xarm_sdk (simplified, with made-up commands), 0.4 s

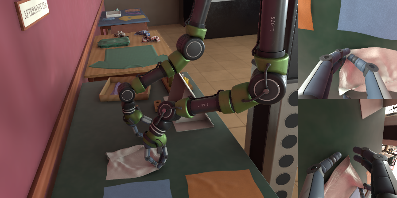R 389 -155 37, -64 20 -75, -71 22 67, 29, tips 0 -24 145, 12 22 146, -12 22 146. L 388 70 40, -5 0 -100, 100 2 -5, 0, tips 0 6 145, 12 -1 147, -12 -3 148. Base. Camera 479 959 743, -8 -90 -42, -99 12 -7
right.set_servo_cartesian([388.9, -154.9, 37.0, 138.2, -0.1, -107.3])
right.set_gripper_position(195)
right.move_thumb(0.0, -23.9, 145.3)
right.move_index(11.5, 22.1, 146.4)
right.move_middle(-11.5, 22.3, 146.2)
left.set_servo_cartesian([388.5, 70.0, 39.7, -177.2, 0.1, 90.9])
left.set_gripper_position(0)
left.move_thumb(0.0, 6.0, 145.4)
left.move_index(11.5, -1.4, 146.6)
left.move_middle(-11.5, -2.6, 147.8)
base.move(0.0, 0.0, 0.0)

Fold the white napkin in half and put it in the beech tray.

right.set_servo_cartesian([391.4, -169.3, 62.5, 149.3, -0.1, -105.6])
right.set_gripper_position(369)
right.move_thumb(0.0, -36.7, 145.3)
right.move_index(11.5, 35.1, 146.4)
right.move_middle(-11.5, 35.2, 146.2)
left.set_servo_cartesian([388.4, 70.1, 39.7, -177.2, 0.1, 90.9])
left.set_gripper_position(1)
left.move_thumb(0.0, -13.8, 134.4)
left.move_index(11.5, 15.2, 138.0)
left.move_middle(-11.5, 15.1, 138.3)
base.move(0.0, -0.1, 0.0)
